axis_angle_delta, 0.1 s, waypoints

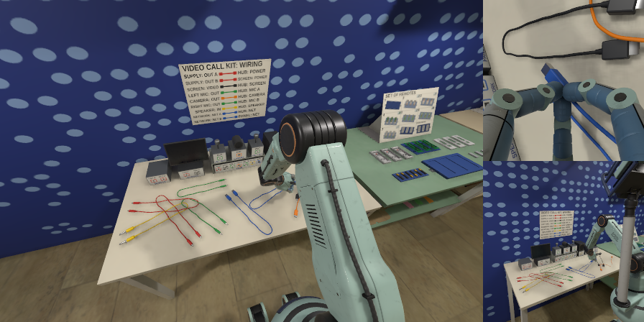R 501 -191 56, 21 -69 -69, -20 66 -72, 0, tips 0 -8 145, 7 4 142, -8 3 143. Base. Head -14 44. Camera 52 190 731, 70 -17 -69, -24 -97 0

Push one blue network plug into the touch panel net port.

position: 0.5 -0.9 0.6; rotation: 0.57 -0.27 0.78 0.3; gripper: 0.0; thumb: 0.0 0.4 -0.2; index: -0.7 -0.2 -0.4; middle: 0.7 -0.1 -0.3
base: 0.0 0.0 0.0
head: 0.5 0.3
